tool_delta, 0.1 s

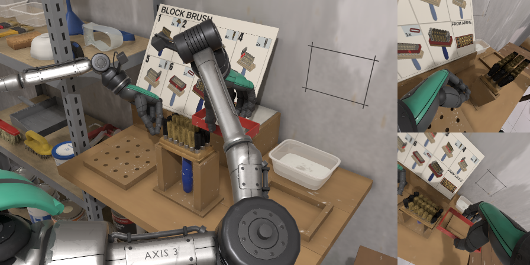R 44 411 715, -2 100 0, 60 1 80, 55, tips 15 11 124, 21 82 125, 4 82 125, -13 82 121, -28 78 109. L -124 551 901, 21 74 -64, -84 -20 -51, 0, tips 16 -44 124, 24 -51 125, 5 -47 123, -10 -43 56, -22 -42 51. Base. Camera 692, -1 53 85, 100 1 0

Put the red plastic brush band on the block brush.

R542511499499500497485t500514499i500493500m501495499r500497500l500500500 L500500500t500490496i498505498m500502499r500500500l501501501 B500500500
